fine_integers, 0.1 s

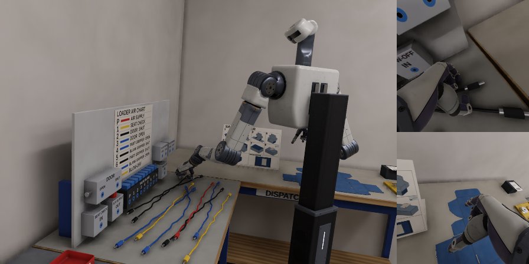R 391 -460 228, 36 4 -93, 10 -99 0, 72, tips 15 -12 123, 15 105 124, 6 43 74, -10 40 66, -22 39 60. L 584 265 1, 19 -20 -96, -72 -69 0, 22, tips 16 -21 106, 17 -73 108, 7 -43 75, -10 -42 64, -22 -39 59. Base. Camera -927 1199 574, 82 -55 -16, -54 -84 7
39095,-45990,22835,-30637,-1576,-5668,7171,1509,-1230,12298,1497,10548,12363,606,4334,7435,-978,3995,6633,-2160,3878,6004,58430,26461,66,27697,-11760,3877,2230,1639,-2083,10644,1681,-7295,10781,659,-4331,7461,-999,-4160,6439,-2151,-3905,5934,0,0,0

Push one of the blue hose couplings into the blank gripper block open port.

39097,-45994,22835,-30639,-1577,-5666,7162,1493,-1193,12310,1484,10574,12413,608,4333,7424,-974,4019,6614,-2155,3870,5962,58418,26445,167,27603,-11693,3821,2260,1647,-2104,10621,1696,-7249,10816,660,-4335,7480,-1063,-4121,6456,-2137,-3879,5989,-11,11,-3
